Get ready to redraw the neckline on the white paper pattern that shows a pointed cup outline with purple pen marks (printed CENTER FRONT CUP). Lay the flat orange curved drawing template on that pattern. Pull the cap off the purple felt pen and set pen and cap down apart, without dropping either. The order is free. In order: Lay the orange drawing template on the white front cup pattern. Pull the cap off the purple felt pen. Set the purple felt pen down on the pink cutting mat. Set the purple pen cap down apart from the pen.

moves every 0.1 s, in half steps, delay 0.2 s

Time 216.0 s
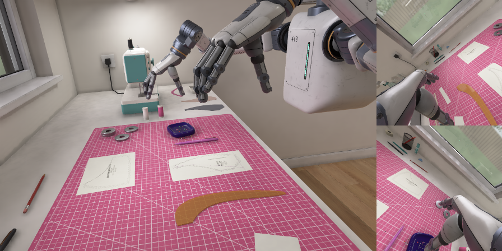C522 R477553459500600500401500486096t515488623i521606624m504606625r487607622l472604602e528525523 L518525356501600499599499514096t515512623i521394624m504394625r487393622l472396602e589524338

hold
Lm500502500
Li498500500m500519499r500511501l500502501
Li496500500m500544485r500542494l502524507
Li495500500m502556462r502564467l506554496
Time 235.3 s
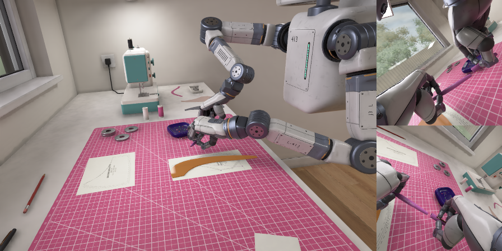C522 R515585455498600495411500545000t518535606i519556608m506545563r490542556l478542551e522506503 L500584425446581524571559462000t518465606i519448608m507456563r490458556l478459552e603580383

R502500504
hold
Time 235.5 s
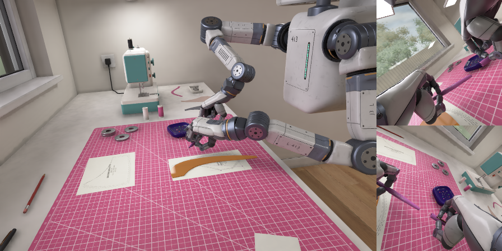C522 R516585458498600495411500545000t518535606i519556608m506545563r490542556l478542551e522506504 L498584423446581524571559462000t518465606i519448608m507456563r490458556l478458551e602579381

hold
R499506507502486499500 L475504504496500488500
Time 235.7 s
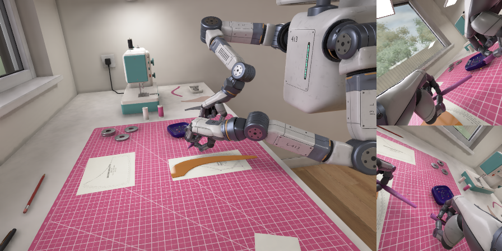C522 R517585458498600495411500545000t518535606i519556608m506545563r490542556l478542551e522506505 L498584422446581524571559462000t518465606i519448608m507456563r490458556l478458551e602579381

R497512515504470498500 L448508510489500476500e418502528
R496530518502466499500 L423510512483500464500e379490533
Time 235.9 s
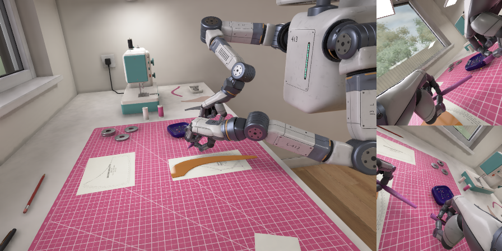C522 R517585458498600495410500544000t518535606i519556608m506545563r490542556l478542551e522506505 L498584422447581524572558462000t518465606i519448608m507456563r490458556l478458551e602579381

R500544513502470499500 L411512512479500457500e355468530
R501542506502480499500 L408510511479500457500
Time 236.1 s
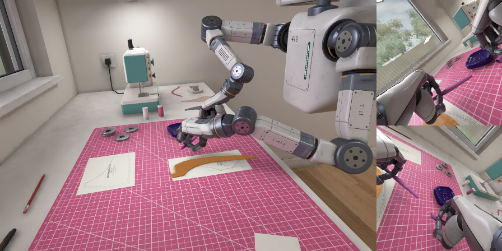C522 R516587460499600496405500532000t518535606i519556608m506545563r490542556l478542551e523505508 L491585424456588520578548459000t518465606i519448608m507456563r490458556l478458551e593579383

R501534502 L411510512480502459500e363426519
R500520500 L428518509483502464500e388418508
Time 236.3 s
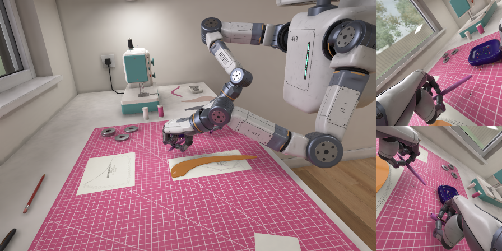C522 R516593461500600497402500522000t518535606i519556608m506545563r490542556l478542551e523507510 L480587425472595512584530456000t518465606i519448608m507456563r490458556l478458551e578576387

R502510499 L445530507484500470500e414424512
L469536505489498479500
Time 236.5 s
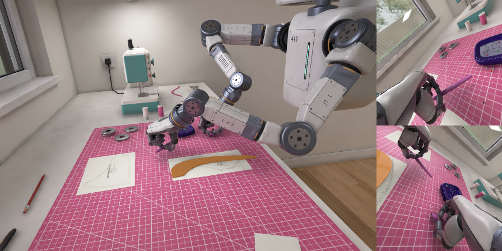C522 R516596462500600497402500521000t518535606i519556608m506545563r490542556l478542551e523509510 L472589426487599506587514453000t518465606i519448608m507456563r490458556l478458551e563569389

L488534502495498491500
L496524502499500498500
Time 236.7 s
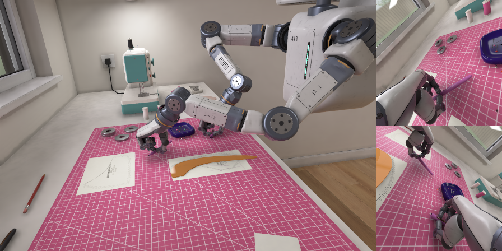C522 R516597461500600497402500521000t518535606i519556608m506545563r490542556l478542551e522510509 L467592426498600500588502453000t518465606i519448608m507456563r490458556l478458551e552560391

L500512500
hold
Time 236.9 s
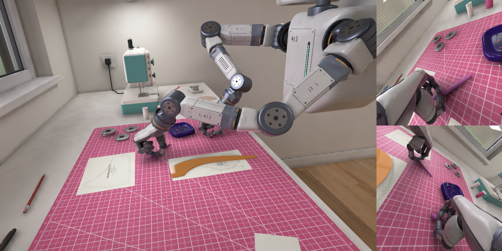C522 R516597461500600497402500521000t518535606i519556608m506545563r490542556l478542551e522510509 L466596427501600499589499454000t518465606i519448608m507456563r490458556l478458551e550557393

hold
Rt501510495i502490494r500501500 Lt501492496i502511492r500499500
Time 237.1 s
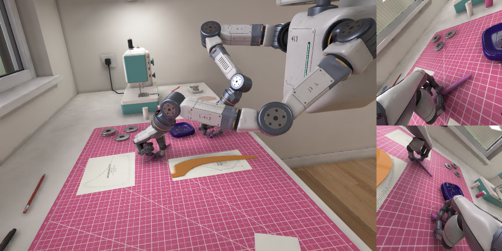C522 R517596461500600497402500521000t518535606i519556608m506545563r490542556l478542551e522510509 L466596427501600499588499453000t518465606i519448608m507456563r490458556l478458551e550557393

Rt500503499i500497499r500501500 Lt500497499i500504498
Rt500499500i500501500r500499500 Lt500501500i500499500r500501500
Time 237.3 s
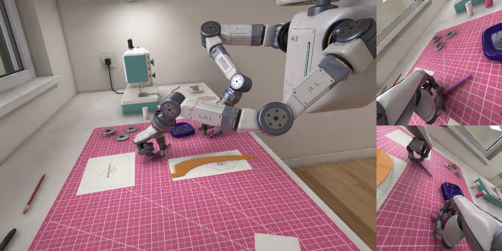C522 R517596461500600497402500521000t518535606i519556608m506545563r490542556l478542551e522510509 L466596427501600499588499453000t518465606i519448608m507456563r490458556l478458551e550558393

Rt500496500i497503500r500499500 Lt500504500i500497500r500501500
Rt500494500i499507500m500500501 Lt500506500i500494500m500500501
